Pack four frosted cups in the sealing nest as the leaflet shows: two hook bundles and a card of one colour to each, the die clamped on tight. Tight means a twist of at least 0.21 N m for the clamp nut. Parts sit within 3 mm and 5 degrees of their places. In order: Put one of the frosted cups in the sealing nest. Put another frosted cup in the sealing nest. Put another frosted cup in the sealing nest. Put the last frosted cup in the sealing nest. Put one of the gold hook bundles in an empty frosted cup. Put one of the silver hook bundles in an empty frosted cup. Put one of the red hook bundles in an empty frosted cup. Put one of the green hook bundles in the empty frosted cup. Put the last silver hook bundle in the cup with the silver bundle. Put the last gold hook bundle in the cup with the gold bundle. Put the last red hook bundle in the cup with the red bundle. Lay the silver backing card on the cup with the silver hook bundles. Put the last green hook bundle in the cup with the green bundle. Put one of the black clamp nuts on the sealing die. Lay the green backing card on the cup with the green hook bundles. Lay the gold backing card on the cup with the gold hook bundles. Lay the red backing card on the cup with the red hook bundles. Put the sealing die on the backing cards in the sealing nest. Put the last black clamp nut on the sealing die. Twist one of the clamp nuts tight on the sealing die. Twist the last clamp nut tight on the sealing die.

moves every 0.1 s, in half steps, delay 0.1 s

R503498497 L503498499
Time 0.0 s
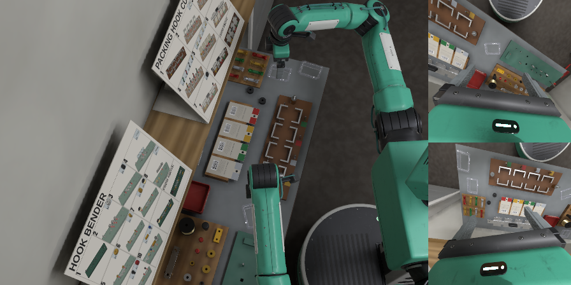C566 R537856482500600500502500400110e615841511 L516867364500600500502500400110e526833274

B500496495
B500485482
B499472466
B498460452
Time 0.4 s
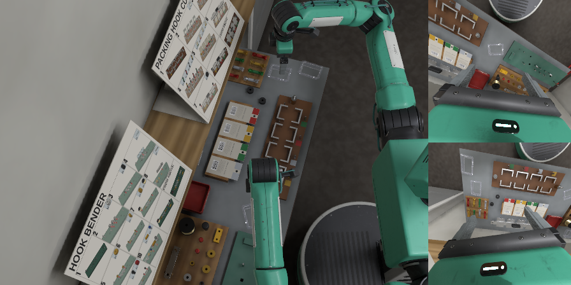C566 R542855488500600501499501400110e619841514 L517867372500600501499501400110e524833280

B497451441
B497446435
L503498497 B497446435
B497450440
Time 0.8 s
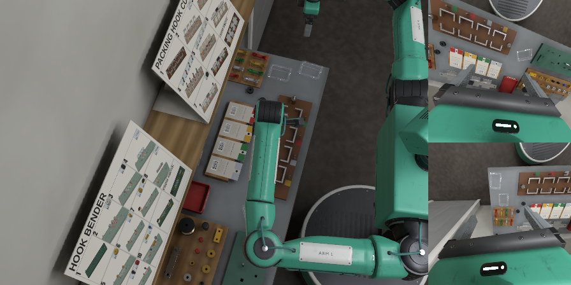C566 R570856528500600500481500402110e649841536 L525867417500600500480500402110e515833321

B497458449
B498470462
B499483478
hold
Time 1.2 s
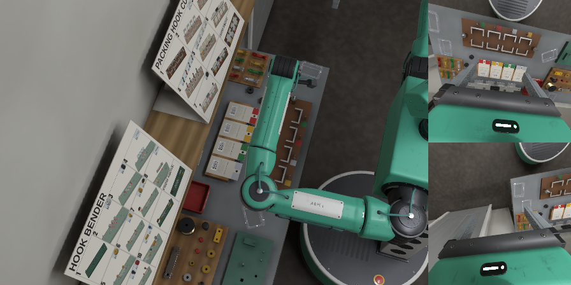C566 R597856552500600499467499406110e679841551 L537867449500600499467499406110e513833358

hold
hold
hold
hold
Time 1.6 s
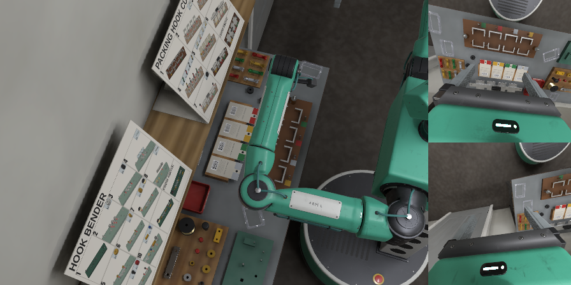C566 R597855551500600500467500406110e681841552 L536867448500600500467500406110e513833361

hold
hold
hold
R502498496
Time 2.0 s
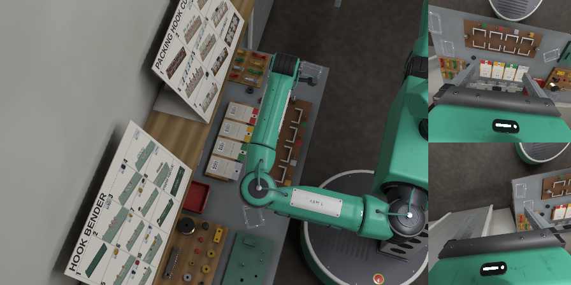C566 R598856552500600500467500406110e681841552 L537867449500600500467500406110e513833362

R501504498 L503498499
R500510500500502500500
R496516498500504500500
R493522497500504500500
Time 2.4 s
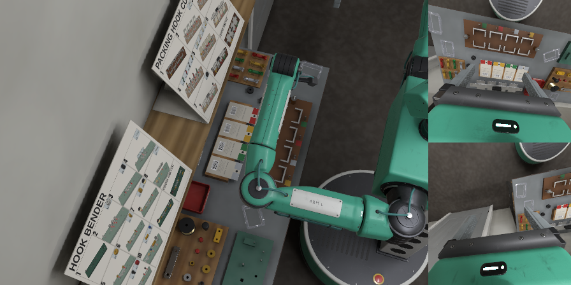C566 R597858552500600500466500406110e681842552 L537867449500600500467500406110e514833362

R494530495500504500500
R491538496500506500500
R489544495500506500500e496512500 Le500502504
R486550492500506500500e494516499
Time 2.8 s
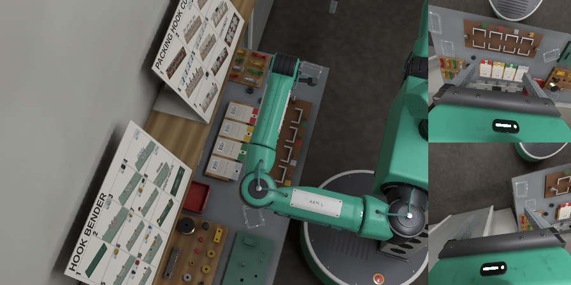C566 R595865552501600500462500407110e682843551 L537867449500600500467500406110e513833361

R484554491500506500500e493514501
R483558488500506500500e493516501
R483562484500504500500e493516501
R483566479500504500500e488518501
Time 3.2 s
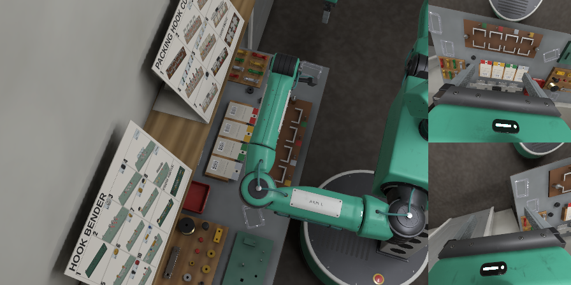C566 R591878550501600499458500409110e680847552 L537867449500600500467500406110e513833362

R482568476e486514502
R481568474500502500500e488514503
R481566469e481524502
R480564467e483522503
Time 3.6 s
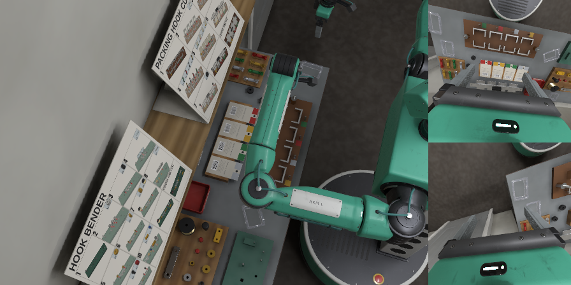C566 R586894545502600499456500410110e678850552 L537867449500600500467500406110e514834361

R482564463e483520503
R484560462501500503500e479520502
R486556463501498503500e479518502
R488550464e477512503
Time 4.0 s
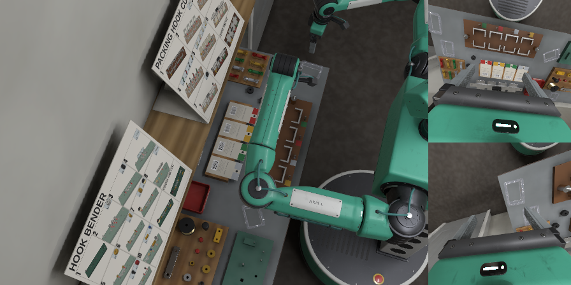C566 R583906538501600499456500410110e674854553 L537867449500600500467500406110e513833362

R488546464499496502500e479508503
R492542465e479510502
R494536469502496501500e481508502
R495530473e483506503
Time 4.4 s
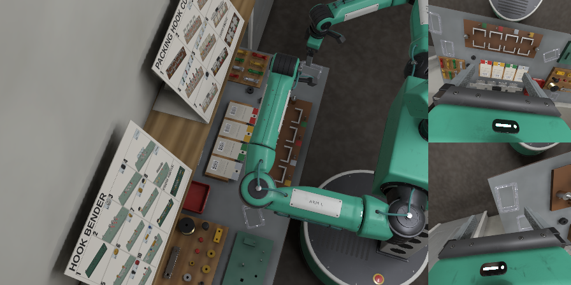C566 R580918530501600499459500409110e670856553 L537867449500600500467500406110e514833362

R496522476499498502500e484504501
R498518479e488502501
R500514485500498500500
R500508489
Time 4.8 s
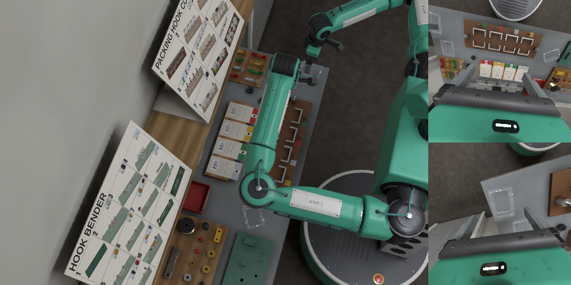C566 R579924526500600500460500408110e667857554 L537867449500600500467500406110e514833362

hold
hold
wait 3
R503496497
hold
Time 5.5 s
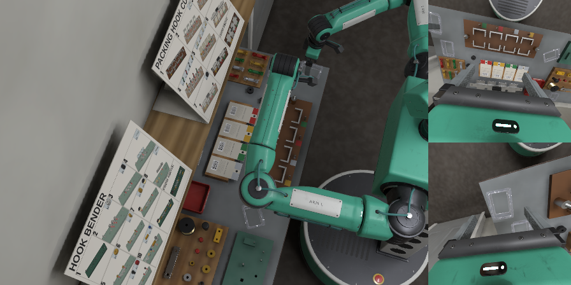C566 R579925525500600500461500408110e667857554 L537867449500600500467500406110e514833362

hold
hold
R501516498502500501464 L495504478500492500464e496488476
R499534497 L489512457500484500500e492480455
R500536496 L485522441500474500500e489492438
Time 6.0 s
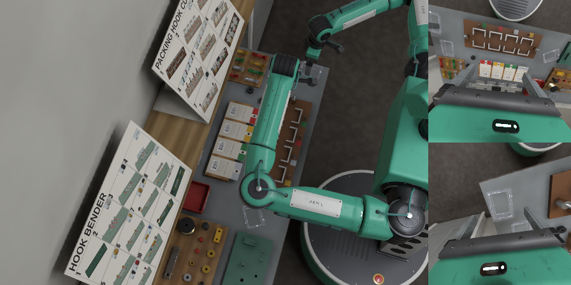C566 R579926525500600500461500408099e667858554 L536868448500600500469500405102e513832360

R502528496 L484534433500468500500
R502520496 L484540438500464500500
R501508498 L484540444500462500500
R500500500 L486538450500462500500
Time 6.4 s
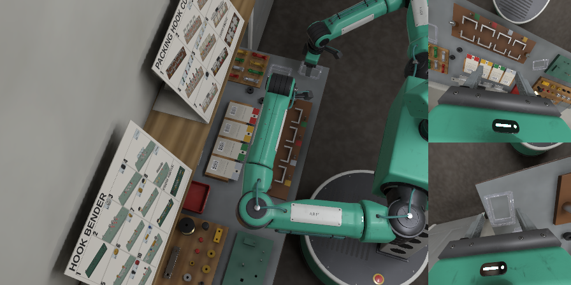C566 R579933525500600500461500408074e666860553 L533875435500600500491500400074e511833345

L487536450500462500500
L487534452500462500500
L485534456500462500500
L488532459500462500500
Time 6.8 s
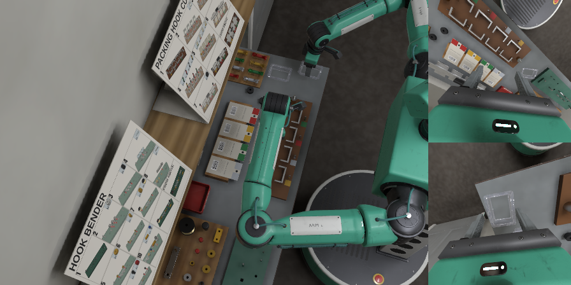C566 R579933525500600500461500408074e666860553 L529883424500600500521500402074e510838334

L490532460500462500500
L490534460500462500500
L490534460500462500500
L490532460500462500500
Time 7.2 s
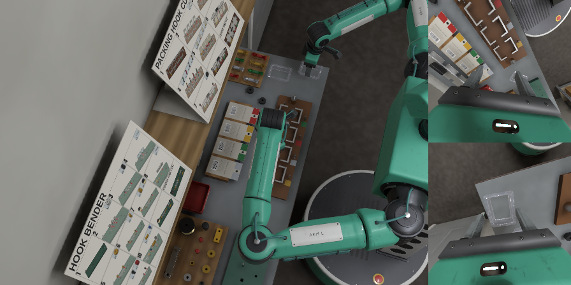C566 R579933525500600500461500408074e666860553 L527891416500600500548500412074e511842324

L492532459500464500500
L491534461500464500500
L490536460500462500500
L489536462500462500500
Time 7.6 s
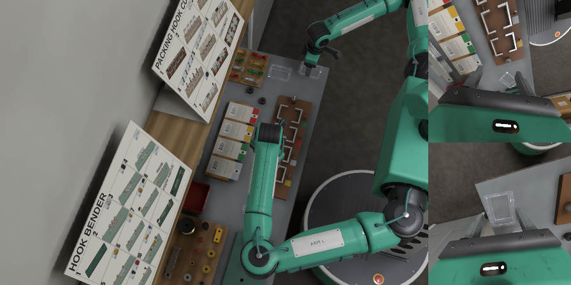C566 R579933525500600500461500408074e666860553 L524898408500600500571500430074e513847315

R501498498500498500500 L489534462500462500500e510510467
L489534462500462500500
L488534459500462500500e516528461
L489536457500462500500e518534460
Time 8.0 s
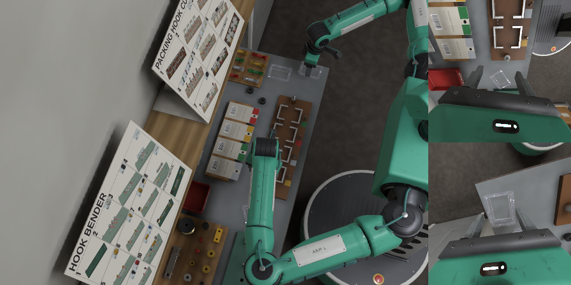C566 R579933525500600500461500408074e666861553 L522907400500600500588500453074e516850307

L489538457499462502500
L489540457499464502500
L489542457500464500500
L488544455500462500500
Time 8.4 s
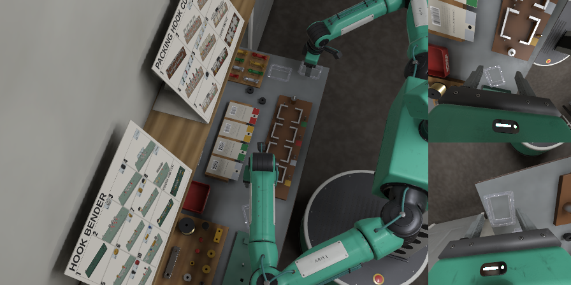C566 R579933525500600500461500408074e666860553 L519915391500600500598500481074e520856298

L485546451502462501500
L485550447502464501500
L485552447500468500500
L488542459500478500500
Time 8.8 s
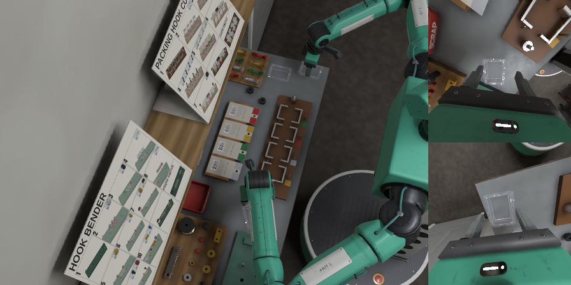C566 R579933525500600500461500408074e666860553 L516926380500600500600500509074e526860288

L492528474500486500500
L500516487
L502506496
L503502499
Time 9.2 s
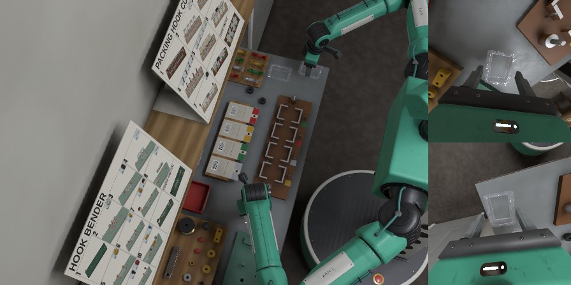C566 R579933525500600500461500408074e666860553 L514933374501600500598499521074e529862284

hold
hold
L501498498
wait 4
L503498499
hold
hold
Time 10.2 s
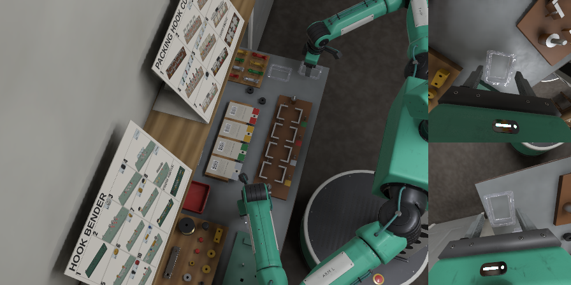C566 R579933525500600500461500408074e666860553 L514933374500600500598500521074e529862283

hold
R502504495500502500500 L502504496
R504512491 L500512496
R502520495 L502520496
R501522498 L501522498
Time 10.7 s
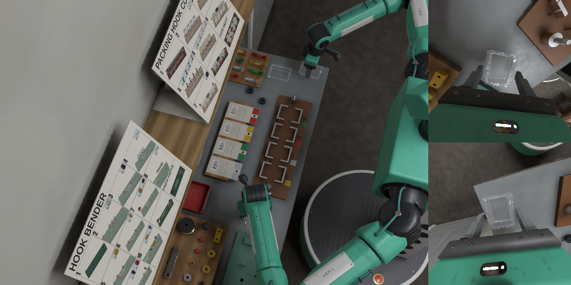C566 R579935524500600500461500408074e666861553 L514935374500600500598500521074e529863283

R500514500 L500514500
hold
R503498499
hold
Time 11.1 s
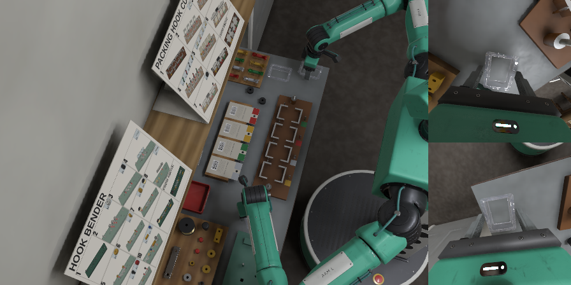C566 R579938524500600500461500408074e665862553 L514938374500600500598499521074e529864284

R501498498500500500487 L501498498499500502487
hold
hold
hold
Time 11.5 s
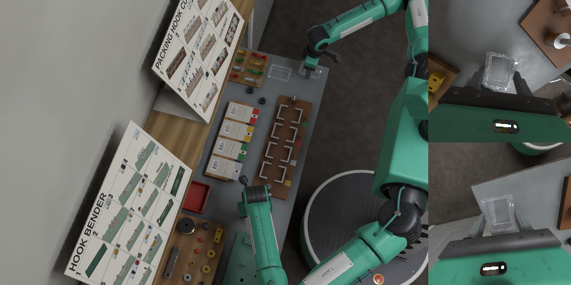C566 R579938524500600500461500408063e665862553 L514938374500600500598500521064e529864284

L503500499
hold
hold
R498484490 L503480499
R492466479 L504460500500504500500
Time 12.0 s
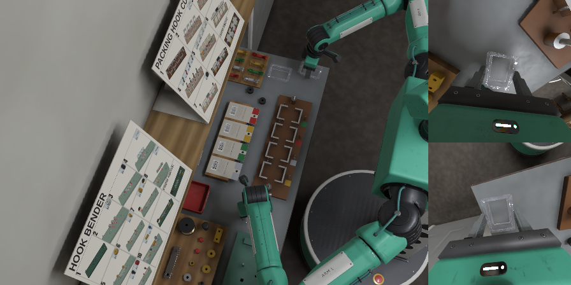C566 R579938524500600500461500408062e665862553 L514938374500600500598500521063e529864284

R481450459 L505450504502516501500
R472444437499498502500 L508452512500528500500e488474508
R465444423500496500500 L509460519500534500500
R463446417500496500500e423530496 L513466524500536500500
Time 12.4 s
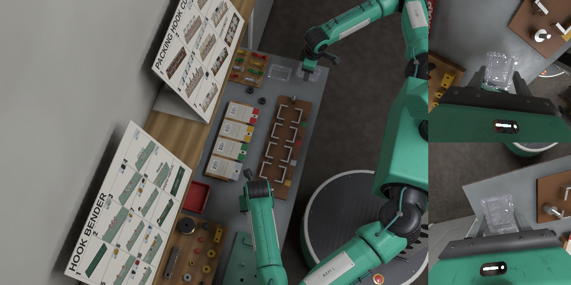C566 R574927513500600500462500408062e660864553 L515927376499600500600501506063e528860284

R459450416500496500500 L513472524500536500500
R457456415500496500500 L514476522500536500500
R456464412500496500500 L516480523501536498500
R456474408500496500500 L515482524500536500500
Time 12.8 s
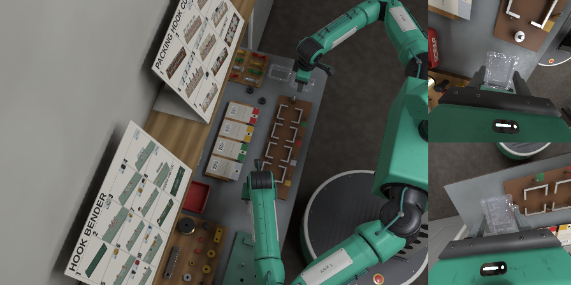C566 R566918497500600500464500407062e642872551 L517922380499600500598501482063e525857288

R457492406500496500500 L515482524500536500500
R459510411500496500500e406522464 L516484523500536500500
R472536437e439510475 L514488522500536500500
R483554466499498502500e474514484 L513488524500538500500
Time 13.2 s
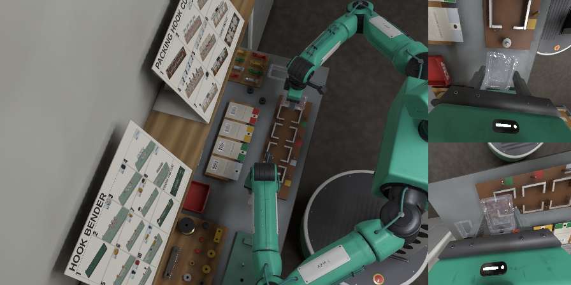C566 R556917476500600500467500406062e620879543 L520919386500600500588500453063e522856293

R495552487 L513488524500536500500
R503534499 L515490524500536500500
R504518500 L515490524500536500500
R503508499 L515492524500536500500
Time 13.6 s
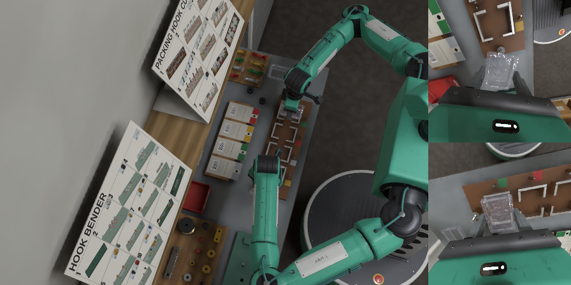C566 R554927473500600500468500405062e617882541 L523917392500600500571500430063e519855298

L513494524500536500500
R502500501 L513494524500536500500
L515494524500536500500
L515496524500536500500
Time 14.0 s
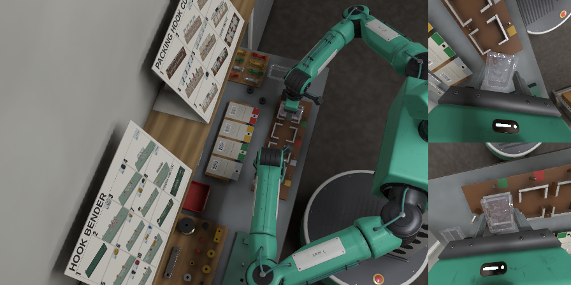C566 R554928473500600500468500405062e617883541 L526916397500600500549500413063e517855304

L515498524500536500500e490492533
L514498526500536500500
L514502526500536500500
L516506527500536500500
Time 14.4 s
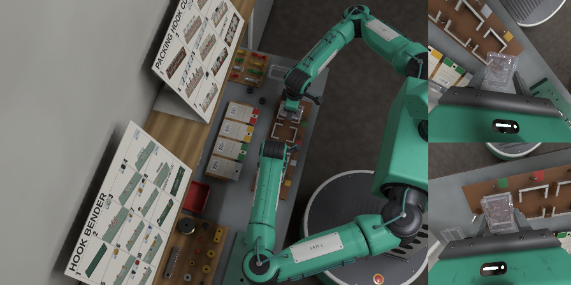C566 R554928473500600500468500405062e618883541 L529915403500600500523500403063e515854311

L515508529502536501500
L517512530502536501500
L516518527500536500500
L515524524500536500500
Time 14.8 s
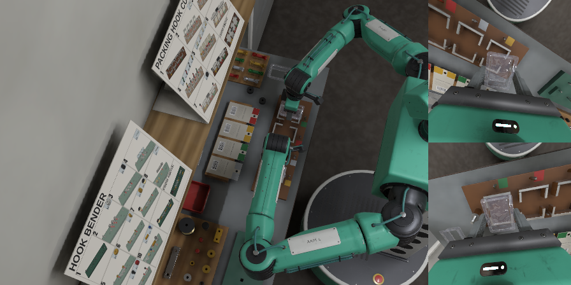C566 R554928473500600500468500405062e618883541 L532918410500600500495500400063e513855318

R501498498 L513530519500534500500
L509534513500528500500
L506530507500520500500
L501522503500514500500
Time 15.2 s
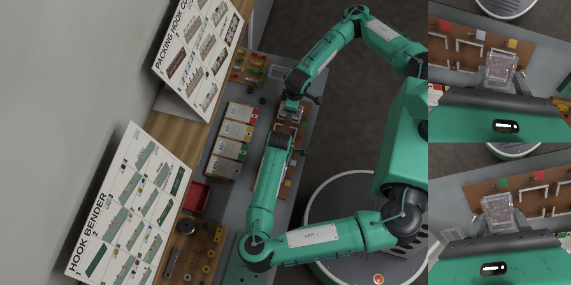C566 R554928473500600500468500405062e618883541 L534925414500600500472500404063e513858324

L502514501
L503506499
hold
hold
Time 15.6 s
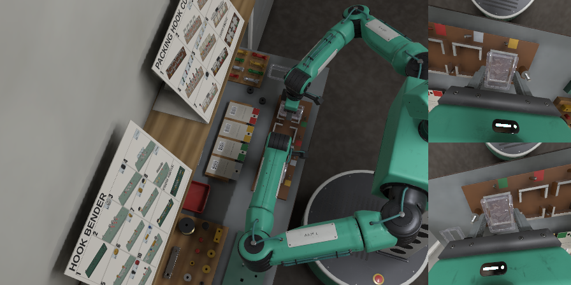C566 R554928473500600500468500405062e618883541 L534928414500600500468500405063e513860325

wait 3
R501502498 L500502496
R498506499501500498500 L496508494
R498512499 L498514495
R501518498 L500518496
R503520499 L503518499
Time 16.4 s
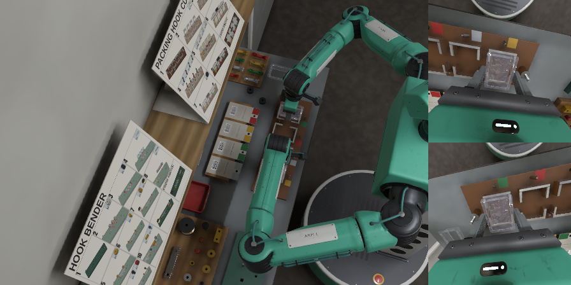C566 R554929473500600500468500405062e617883540 L534930414500600500468500405063e513861324

R503518499 L502516501
R501514498 L502512501
R501512498 L503510499
R501506498
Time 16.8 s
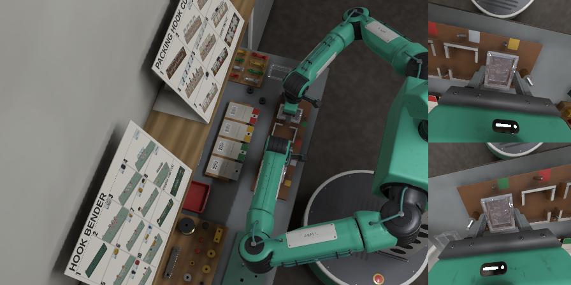C566 R554934473500600500468500405062e618885540 L534934414500600500468500405063e513863325

L501500498
hold
hold
R501498498500500500511 L503498499500500500511
hold
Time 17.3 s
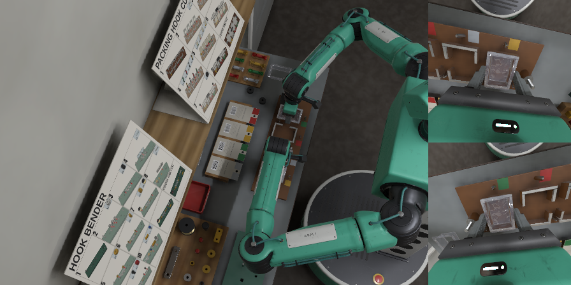C566 R554935473500600500468500405062e618885540 L534934414500600500468500405063e514863325

hold
hold
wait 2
R503478499 L501480498
R503454499 L499456497502500501500
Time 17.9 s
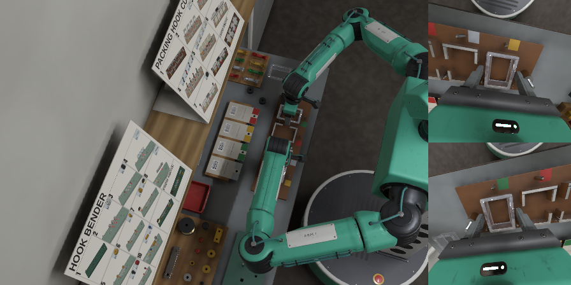C566 R554935473500600500468500405073e618885540 L534934414500600500468500405074e514863325

R501428503 L493430490501500503500
R500414511 L487414481500498504500
R499420537 L471414467503496508500
R499438565 L454424451503496512500
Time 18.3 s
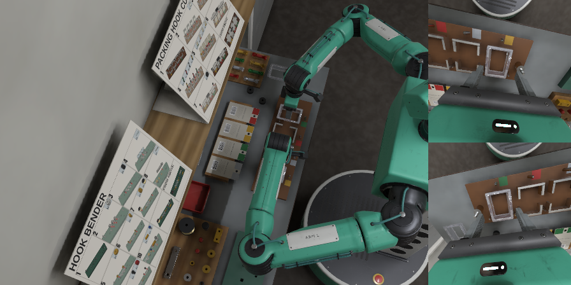C566 R554921474500600500468500405073e616880541 L532921412498600500469500405074e513856321

R495470583 L441444436502496514500
R492500595 L433466426504496515500e524466414
R490524599e554480522 L428484421505494518500e531480408
R487536595e547484517 L426494420504492520500e534494415
